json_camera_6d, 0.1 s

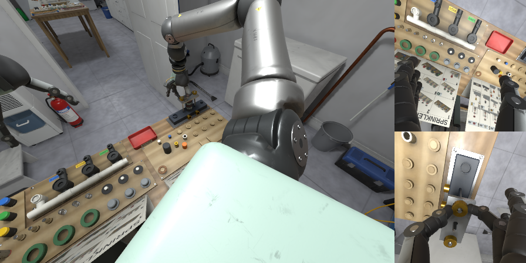R -81 -181 757, 0 62 78, -83 -44 34, 19, tips 0 -20 144, 23 78 145, 0 17 146, -23 77 145. L -388 -37 359, 0 62 79, 54 -66 52, 126, tips 0 76 145, 23 -74 147, 0 -74 147, -23 -74 147. Camera 624, 0 -62 -79
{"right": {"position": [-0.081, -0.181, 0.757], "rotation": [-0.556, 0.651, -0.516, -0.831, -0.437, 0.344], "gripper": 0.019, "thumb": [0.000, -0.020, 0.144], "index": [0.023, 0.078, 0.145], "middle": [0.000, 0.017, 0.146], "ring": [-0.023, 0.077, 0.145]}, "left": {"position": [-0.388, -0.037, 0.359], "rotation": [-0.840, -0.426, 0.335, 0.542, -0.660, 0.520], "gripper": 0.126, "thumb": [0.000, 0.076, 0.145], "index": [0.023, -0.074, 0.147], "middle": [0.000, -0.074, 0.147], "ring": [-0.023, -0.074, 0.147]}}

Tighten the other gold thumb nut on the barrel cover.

{"right": {"position": [-0.082, -0.181, 0.757], "rotation": [-0.584, 0.636, -0.505, -0.812, -0.459, 0.361], "gripper": 0.005, "thumb": [0.000, 0.005, 0.132], "index": [0.023, 0.078, 0.145], "middle": [0.000, -0.019, 0.125], "ring": [-0.023, 0.078, 0.145]}, "left": {"position": [-0.388, -0.037, 0.359], "rotation": [-0.840, -0.426, 0.335, 0.542, -0.660, 0.520], "gripper": 0.126, "thumb": [0.000, 0.076, 0.145], "index": [0.023, -0.074, 0.147], "middle": [0.000, -0.074, 0.147], "ring": [-0.023, -0.074, 0.147]}}
